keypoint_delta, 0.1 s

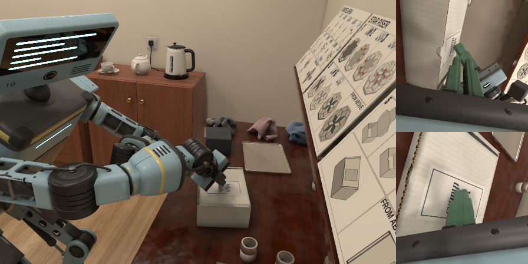R 95 568 833, 41 75 53, 64 -64 42, 0. L -15 543 851, 98 21 -1, 21 -98 0, 6. Base. Camera 669, 2 43 90, 100 -4 0

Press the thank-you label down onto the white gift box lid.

R487496500500500500500500500 L500500500501495500499504500 B500500500
